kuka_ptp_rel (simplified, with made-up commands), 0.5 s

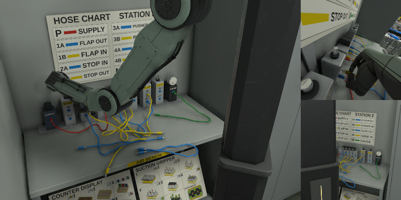R joints 18 31 61 -39 -99 123, 591 -325 86, 18 -21 -96, -77 -64 0, 0, tips 21 42 129, 25 65 133, 8 54 76, -14 52 67. Torso joints 761. Base. Camera -57 642 733, 28 -84 -46, -95 -32 0

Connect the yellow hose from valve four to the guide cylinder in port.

PTP_REL {A1 -0.12, A2 -0.27, A3 0.16, A4 -0.80, A5 0.93, A6 0.18}
